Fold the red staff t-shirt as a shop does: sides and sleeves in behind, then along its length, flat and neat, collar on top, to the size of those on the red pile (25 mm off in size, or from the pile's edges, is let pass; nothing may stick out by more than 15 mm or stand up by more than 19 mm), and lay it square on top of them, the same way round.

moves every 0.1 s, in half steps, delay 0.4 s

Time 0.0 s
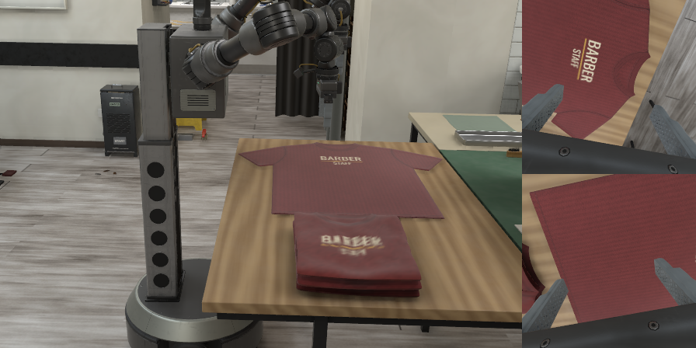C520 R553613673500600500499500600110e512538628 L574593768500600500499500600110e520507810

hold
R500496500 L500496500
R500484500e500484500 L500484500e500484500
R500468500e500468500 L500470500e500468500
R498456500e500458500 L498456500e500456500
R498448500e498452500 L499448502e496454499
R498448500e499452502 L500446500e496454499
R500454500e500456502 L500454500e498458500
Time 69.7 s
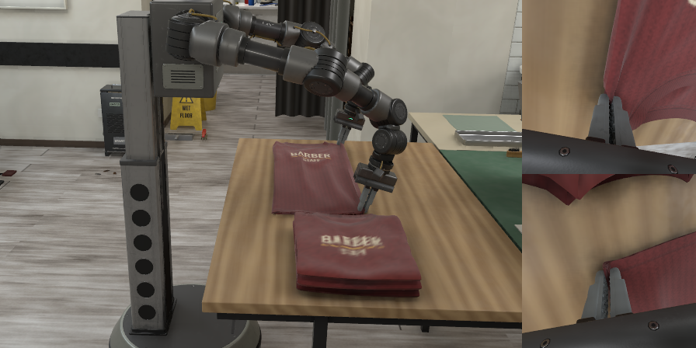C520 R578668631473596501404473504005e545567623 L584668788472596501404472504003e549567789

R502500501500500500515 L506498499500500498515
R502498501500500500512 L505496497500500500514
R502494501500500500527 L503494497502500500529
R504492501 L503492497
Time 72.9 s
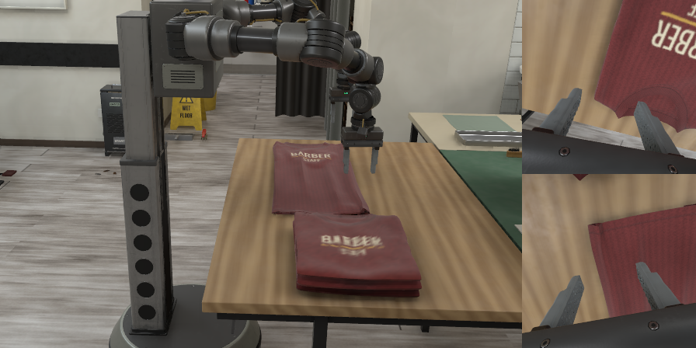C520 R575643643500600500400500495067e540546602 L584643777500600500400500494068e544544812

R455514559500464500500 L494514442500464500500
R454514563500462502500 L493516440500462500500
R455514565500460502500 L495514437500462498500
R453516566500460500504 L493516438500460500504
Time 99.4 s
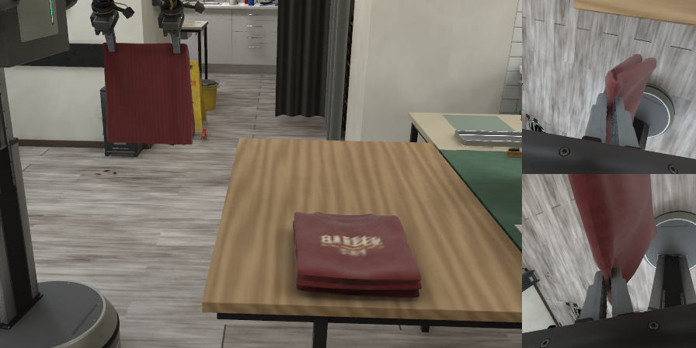C520 R386569723503591541492541409008e396502635 L438569718503591540493541409008e406479738

R497500528502490500500 L497500546500490500500 B500500476
R495498528500490500500 L497498546502490500500 B500500475
R495498528500490500500 L497498546502490500500e505490538 B500500475
R495498528500490500500 L495498547500490500500 B500500475
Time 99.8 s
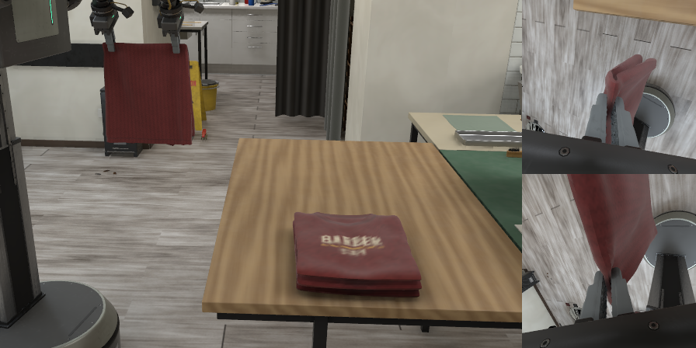C520 R385569722504591541492541409008e391502634 L438569717504591540492540409008e410477739

R495500530500490500500 L496500549500490502500 B500500476
R495500530502490500500 L496500549500490502500 B500500476
R495500530502490500500 L498500548500490500500 B500500477
R495498528500492500500 L497498546500490500500 B500500477
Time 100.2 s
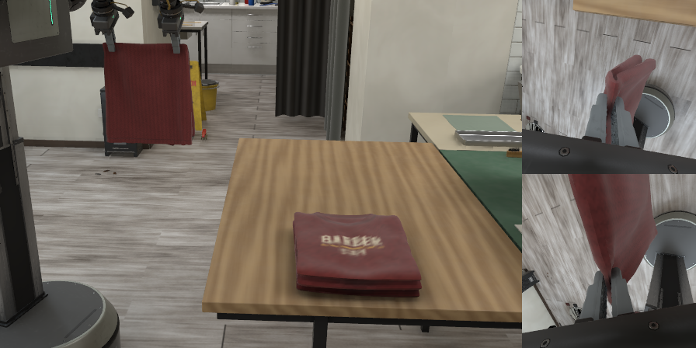C520 R386569722503591541492541409008e386502633 L438569717504591540492541409008e415476740

R495498528500492500500 L497498544502490500500 B500500478
R495500528500490500500 L497498544502490500500 B500500479
R494500526500490500500 L497500544500492500500 B500500479
R496500526500492500500 L496500542500492500500 B500500480
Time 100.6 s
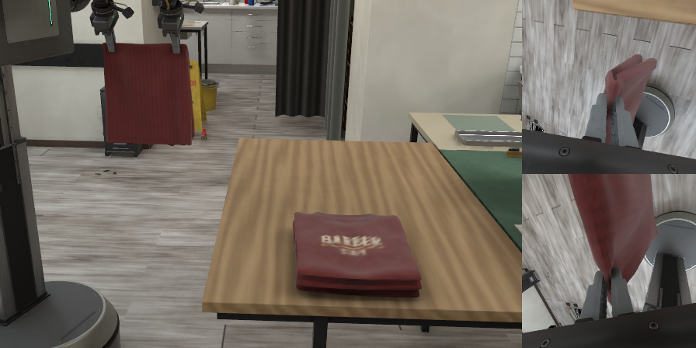C520 R386569722504591541492541409008e381503632 L438569717504592540492540409008e419475741

R498500525502492500500 L498500540502492500500 B500500482
R498500523502492500500 L498498540502492500500 B500500483
R495498522500492500500 L497498538500492500500 B500500483
R495498520500494500500 L496498534500492502500e502494531 B500500484
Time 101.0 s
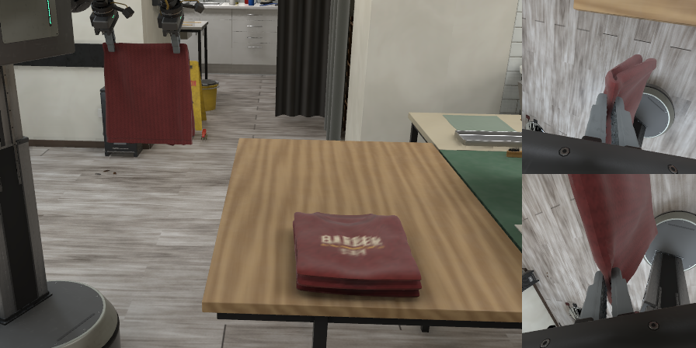C520 R385569722503591541492541409008e377502633 L438569718504592540492540409008e424475742

R497498519500494500500 L496500532500492502500 B500500486
R497500519500494500500 L497500530500494500500 B500500488
R496500517500494500500 L499498527502494500500 B500500490
R498500515502494500500 L498498525502494500500 B500500491
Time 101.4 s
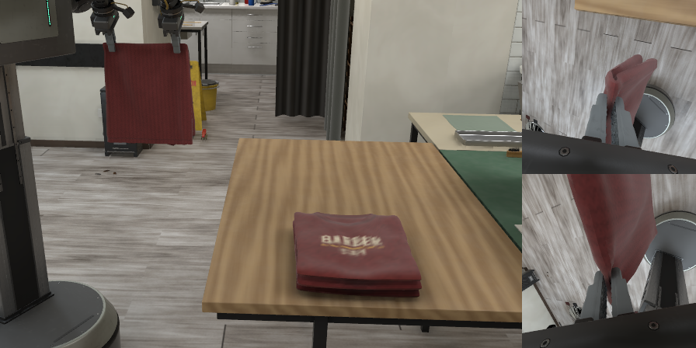C520 R385569723503591541493541409008e373502634 L438569719504591540493540409008e427474744

R497498513502494500500 L497500521 B500500492
R497498511 L498500517500498500500 B500500493
R498498509500498500500 L498498515500498500500 B500500495
R500500506500498500500 L499498513500496500500 B500500497
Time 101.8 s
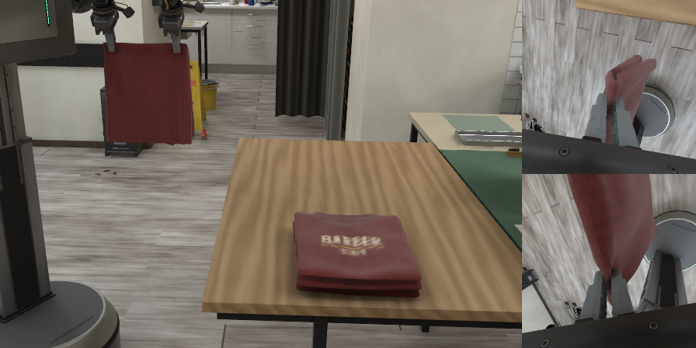C520 R385569724503591541493541409008e371502635 L438569720503591541494541409008e429474744

R498500507 L499500511
R498500507500498500500 L498500509
L500500506
R499498502 L499498504500498500500
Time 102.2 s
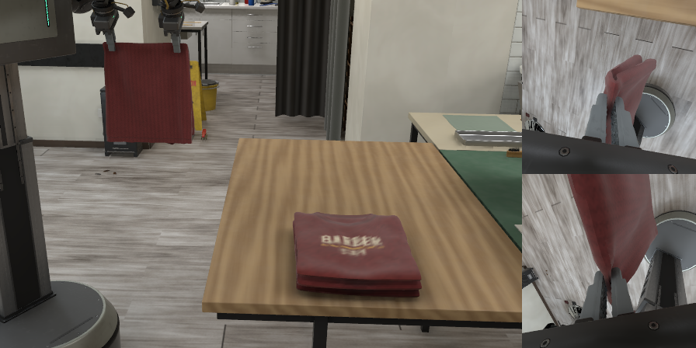C520 R385569724502591541494541409008e370502636 L438569721503591540494541409008e430474746

hold
hold
hold
hold
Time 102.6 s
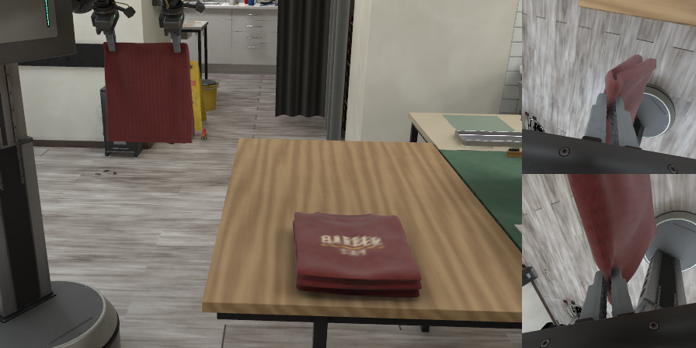C520 R385569725502591541495541409008e370502637 L438569723503591540495540409008e430474747

hold
hold
hold
hold
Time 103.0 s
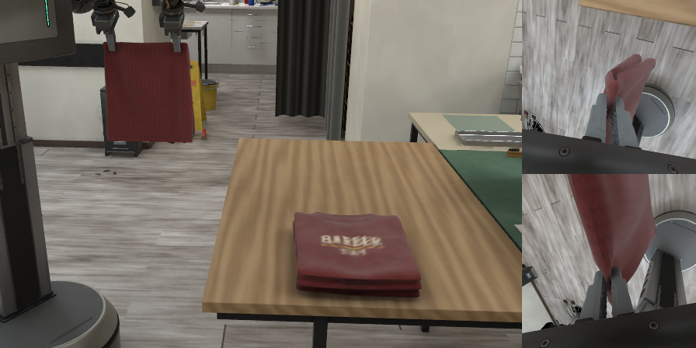C520 R385569726502591541495541409008e370502637 L438569723502592540496540409008e430474748

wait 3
B502500500
B506500500
B512500499
B518500499
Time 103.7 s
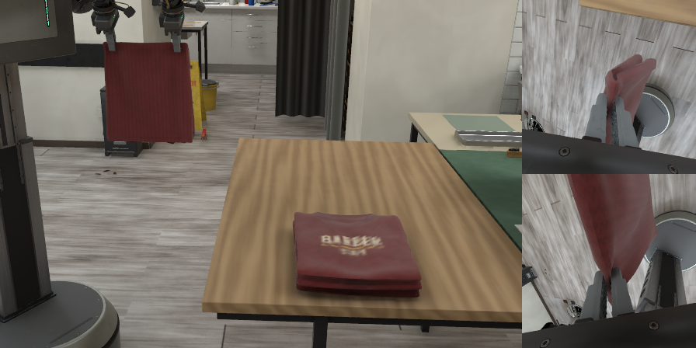C520 R385569726502591541495541409008e370502637 L438569723502592540496540409008e430474748

B524500500
B530500500
B536500499
B541500499
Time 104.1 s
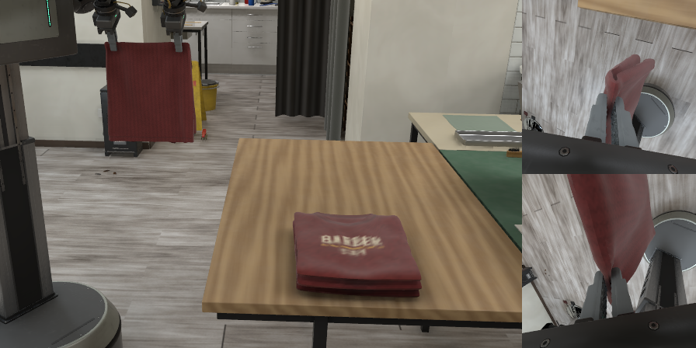C520 R387569724502591541495541409008e372502636 L440568721503592540496540409008e432474746

B546500500
B551500500
B555500499
B558500499
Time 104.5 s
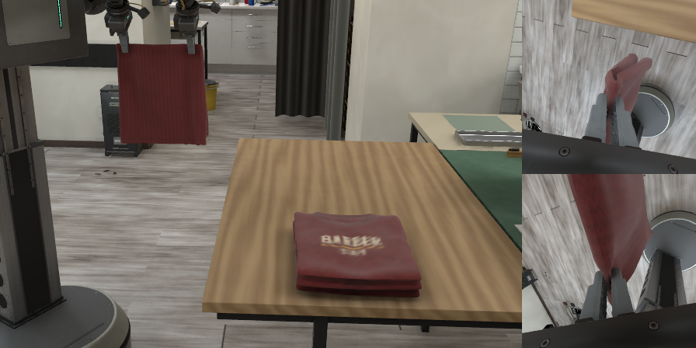C520 R399569716502591541495541409008e382502628 L452569713502592540496540409008e443474739

B562500499
B566500499
B567500499
B569500499
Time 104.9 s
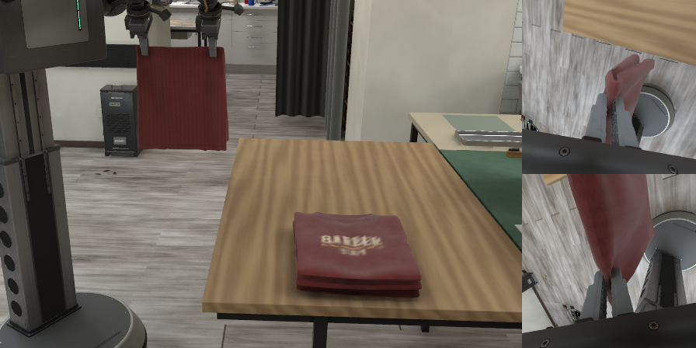C520 R418569703502591541495541409008e400502616 L470569700502592540496540409008e461474726

B572500499
B573500499
B573500499
B572500499
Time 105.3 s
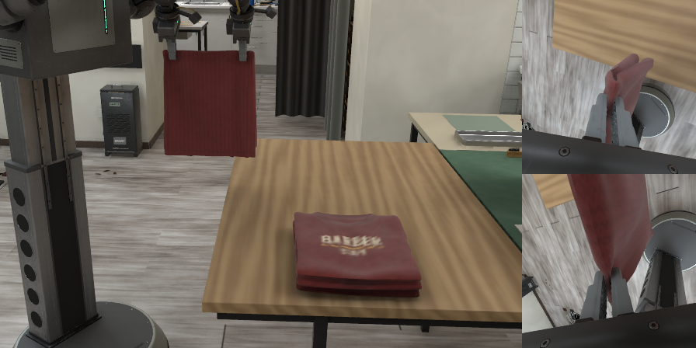C520 R442569686502591541494541409008e422502600 L494569683502592540495540409008e484474710

B571500499
B570500499
B570500499
B567500499
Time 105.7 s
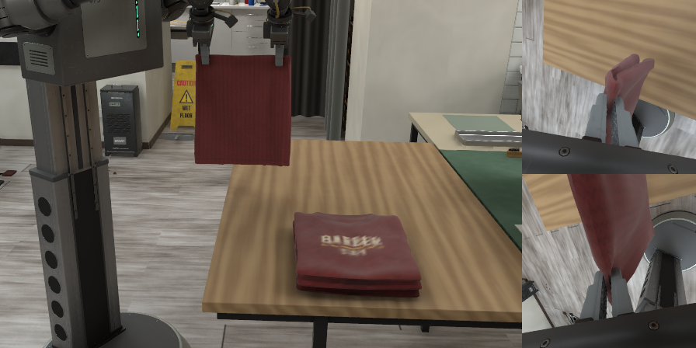C520 R468569667502591541494541409008e448502581 L520569664503592540495540409008e510474692

B565500498
B562500499
B558500499
B554500499
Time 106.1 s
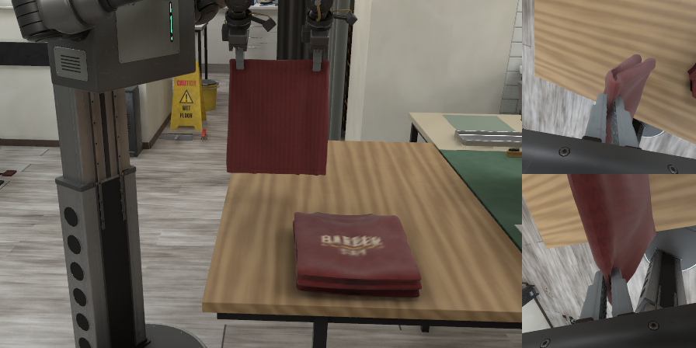C520 R493569650502591541494541409008e473502563 L545569646503592540495540409008e535474673

B549500499
B544500499
B540500499
B535500500
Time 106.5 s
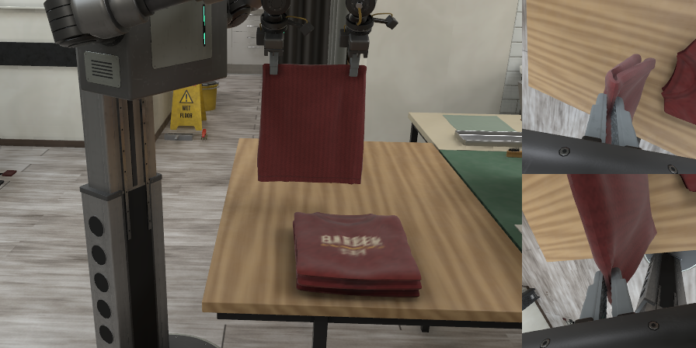C520 R515569634502591541494541409008e495502547 L567569630503591540494540409008e557474657

B529500500
B524500500
B517500500
B511500500
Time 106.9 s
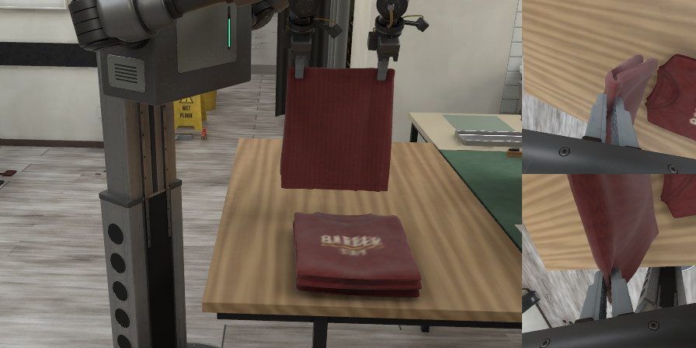C520 R530569623503591541493541409008e511502536 L582569619503591540494540409008e574474645

hold
hold
hold
hold
